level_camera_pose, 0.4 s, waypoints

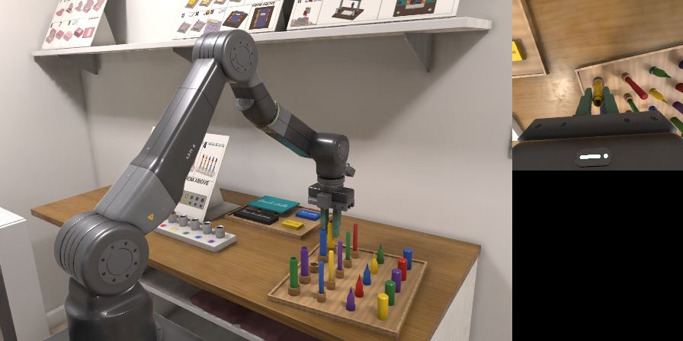R 177 460 1024, 0 100 0, 78 0 -63, 20. Base. Camera 529, -1 27 96, 100 4 0
R544615506500600500578500437020 B500500500

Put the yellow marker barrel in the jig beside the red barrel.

R544615506500600500578500437011
